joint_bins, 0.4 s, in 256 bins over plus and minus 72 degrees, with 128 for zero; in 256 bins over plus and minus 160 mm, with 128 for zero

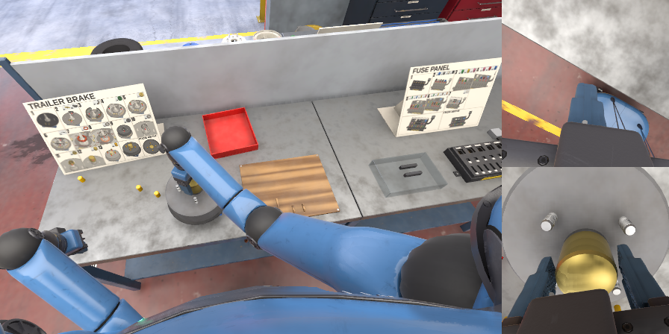R joints -37 34 71 0 -105 157, 519 112 142, 0 0 -100, -86 50 0, 69. L joints 43 -6 130 7 -109 -20, 347 428 167, 26 9 -96, 34 -94 0, 0. Torso joints 808. Base. Camera 99 -12 850, 53 -9 -84, -17 -99 0

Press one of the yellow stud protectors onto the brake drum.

130 121 153 127 117 121 187 110 132 120 125 133 136 81 128 128 128 128
